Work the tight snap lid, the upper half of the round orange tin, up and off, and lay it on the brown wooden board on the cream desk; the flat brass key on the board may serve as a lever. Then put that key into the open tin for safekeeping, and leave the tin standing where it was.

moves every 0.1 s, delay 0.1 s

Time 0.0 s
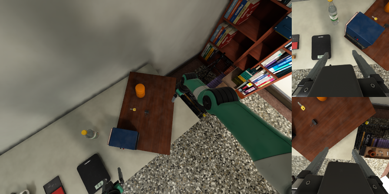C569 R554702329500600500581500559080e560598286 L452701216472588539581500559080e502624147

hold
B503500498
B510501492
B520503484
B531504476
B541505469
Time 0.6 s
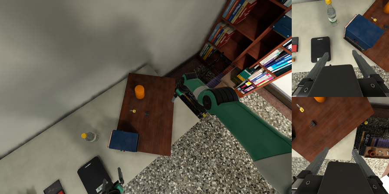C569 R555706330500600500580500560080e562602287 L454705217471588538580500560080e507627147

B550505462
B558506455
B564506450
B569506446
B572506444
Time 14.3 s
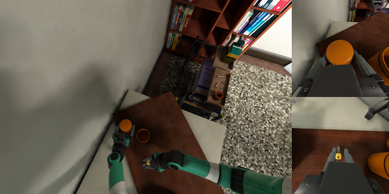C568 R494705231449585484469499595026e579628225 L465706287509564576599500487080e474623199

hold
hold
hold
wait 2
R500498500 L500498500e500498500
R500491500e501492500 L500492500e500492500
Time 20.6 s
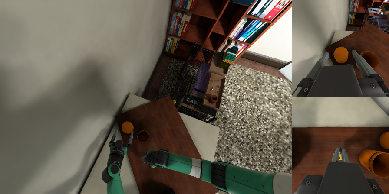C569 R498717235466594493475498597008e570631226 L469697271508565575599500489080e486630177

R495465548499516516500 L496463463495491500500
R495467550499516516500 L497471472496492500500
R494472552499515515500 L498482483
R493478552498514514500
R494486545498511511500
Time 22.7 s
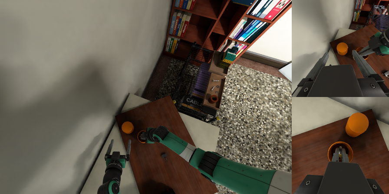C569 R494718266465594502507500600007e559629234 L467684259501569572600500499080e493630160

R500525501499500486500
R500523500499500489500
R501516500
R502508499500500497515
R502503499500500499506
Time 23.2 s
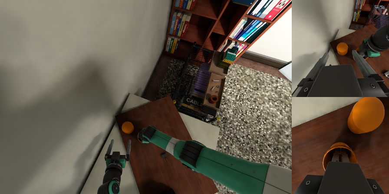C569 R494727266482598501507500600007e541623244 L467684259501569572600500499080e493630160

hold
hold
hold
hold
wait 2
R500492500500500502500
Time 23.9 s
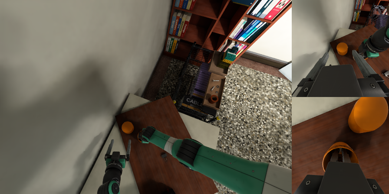C569 R494728266483599501507500600013e540622245 L467684259501569572600500498080e493630160

R500483500500500506500
R500474500501500511500
R501469500501500517500
R500466500501500521500
R501463500501500524500
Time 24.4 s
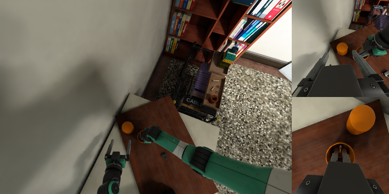C569 R494720266471596502507500600013e552628238 L467684259501569572600500498080e493630160

R501459500502500525500
R501455500502500525540
R496453500502500525540
R489452501502500524540
R485458501502500521540
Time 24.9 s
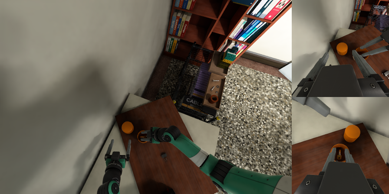C569 R495705266444583503506501600029e570631226 L468684259501569572600500498080e493630161

R484466501501500517537
R489478501501500512500
hold
R497496501500500503500
hold
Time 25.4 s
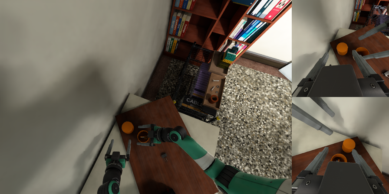C569 R490692266427568505506500600080e574630222 L467684259501569572600500498080e493630160

hold
R500500500
hold
hold
hold
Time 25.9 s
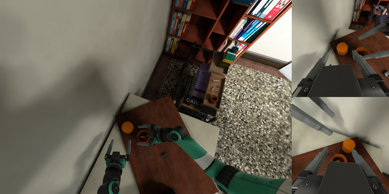C569 R489692266427568504506500600080e574630222 L467684259501569572600500498080e493630160

hold
hold
hold
hold
hold
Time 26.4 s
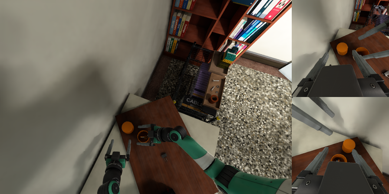C569 R490692266427568504506500600080e574630222 L467684259501569572600500498080e493630160

done
